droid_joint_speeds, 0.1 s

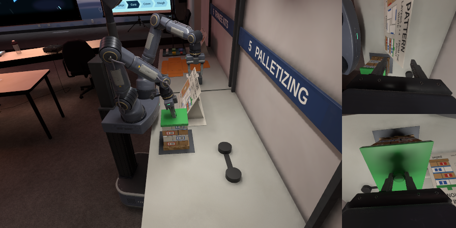R joints 10 6 24 137 -39 36 33, 326 -177 216, 21 4 -98, -18 98 0, 31. L joints -24 24 6 88 -20 79 -44, 435 76 362, 0 0 -100, 98 18 0, 66. Torso joints 582. Base. Camera 530 -1178 919, -18 80 -57, 98 17 -7

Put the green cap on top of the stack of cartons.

[0.00, 0.01, -0.01, -0.01, -0.01, -0.01, 0.00, 0.44, 0.00, 0.00, 0.00, 0.00, 0.00, 0.00, 0.00, 0.40, 0.000, 0.000, 0.000, 0.00]
